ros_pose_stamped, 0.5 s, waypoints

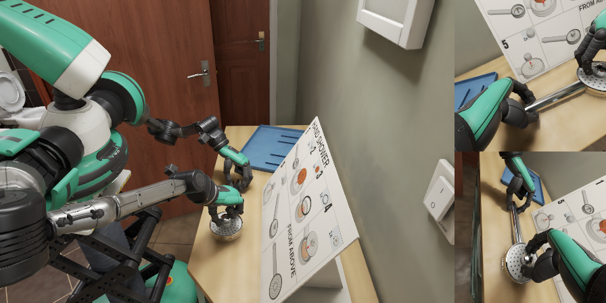R 438 -66 47, 1 0 -100, 64 77 0, 32, tips 15 23 125, 24 70 126, 6 71 126, -10 40 66, -22 39 59. L 451 107 19, -3 -34 -94, -100 9 0, 19, tips 15 -29 125, 23 -63 126, 7 -64 125, -10 -43 56, -22 -42 51. Base. Camera 558 -614 611, -15 83 -53, 99 13 -8
right_pose: {position: {x: 0.4383, y: -0.0662, z: 0.0474}, orientation: {x: 0.338, y: 0.941, z: 0.000, w: 0.003}}
right_gripper: {position: 0.0322}
right_thumb: {thumb_x: 0.0154, thumb_y: 0.0235, thumb_z: 0.1248}
right_index: {index_x: 0.0237, index_y: 0.0704, index_z: 0.1257}
right_middle: {middle_x: 0.0063, middle_y: 0.0710, middle_z: 0.1256}
right_ring: {ring_x: -0.0099, ring_y: 0.0401, ring_z: 0.0661}
right_little: {little_x: -0.0215, little_y: 0.0389, little_z: 0.0593}
left_pose: {position: {x: 0.4509, y: 0.1066, z: 0.0187}, orientation: {x: 0.664, y: -0.727, z: 0.117, w: 0.129}}
left_gripper: {position: 0.0190}
left_thumb: {thumb_x: 0.0149, thumb_y: -0.0293, thumb_z: 0.1250}
left_index: {index_x: 0.0232, index_y: -0.0631, index_z: 0.1256}
left_middle: {middle_x: 0.0067, middle_y: -0.0635, middle_z: 0.1248}
left_ring: {ring_x: -0.0102, ring_y: -0.0429, ring_z: 0.0558}
left_little: {little_x: -0.0219, little_y: -0.0418, little_z: 0.0508}
base: {forward: 0.0000, left: 0.0000, turn_left: 0.000}

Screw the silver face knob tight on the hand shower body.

right_pose: {position: {x: 0.4385, y: -0.0662, z: 0.0465}, orientation: {x: 0.475, y: 0.880, z: -0.001, w: 0.003}}
right_gripper: {position: 0.0081}
right_thumb: {thumb_x: 0.0156, thumb_y: 0.0304, thumb_z: 0.1240}
right_index: {index_x: 0.0237, index_y: 0.0601, index_z: 0.1258}
right_middle: {middle_x: 0.0063, middle_y: 0.0607, middle_z: 0.1257}
right_ring: {ring_x: -0.0100, ring_y: 0.0399, ring_z: 0.0655}
right_little: {little_x: -0.0213, little_y: 0.0389, little_z: 0.0593}
left_pose: {position: {x: 0.4509, y: 0.1066, z: 0.0185}, orientation: {x: 0.664, y: -0.727, z: 0.117, w: 0.128}}
left_gripper: {position: 0.0039}
left_thumb: {thumb_x: 0.0161, thumb_y: -0.0462, thumb_z: 0.1200}
left_index: {index_x: 0.0216, index_y: -0.0512, index_z: 0.1217}
left_middle: {middle_x: 0.0064, middle_y: -0.0585, middle_z: 0.1225}
left_ring: {ring_x: -0.0107, ring_y: -0.0425, ring_z: 0.0559}
left_little: {little_x: -0.0213, little_y: -0.0414, little_z: 0.0512}
base: {forward: 0.0000, left: 0.0001, turn_left: 0.000}
